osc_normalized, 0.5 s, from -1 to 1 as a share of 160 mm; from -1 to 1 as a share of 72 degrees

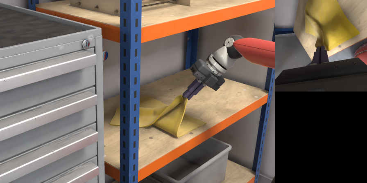R 437 39 657, 48 39 -78, -40 -70 -59, 4. Camera -268 1048 1173, 63 -68 -38, -73 -69 2

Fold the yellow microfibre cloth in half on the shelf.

[-0.001, -0.042, 0.000, 0.012, 0.014, -0.028, 0.91]
